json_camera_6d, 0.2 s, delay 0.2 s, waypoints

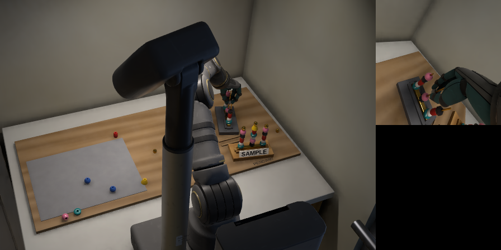R 142 -84 1676, -4 73 68, 88 -30 38, 6, tips 13 31 104, 20 50 105, 5 50 104. Base. Camera 1160, 5 -74 -67
{"arm": {"position": [0.142, -0.084, 1.676], "rotation": [-0.481, -0.612, 0.628, 0.876, -0.303, 0.376], "gripper": 0.006, "thumb": [0.013, 0.031, 0.104], "index": [0.020, 0.050, 0.105], "middle": [0.005, 0.050, 0.104]}, "base": [0.000, 0.000, 0.000]}

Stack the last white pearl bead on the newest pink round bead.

{"arm": {"position": [0.140, -0.068, 1.689], "rotation": [-0.481, -0.612, 0.627, 0.876, -0.303, 0.376], "gripper": 0.000, "thumb": [0.014, 0.041, 0.100], "index": [0.019, 0.044, 0.103], "middle": [0.005, 0.045, 0.103]}, "base": [-0.001, 0.000, 0.000]}
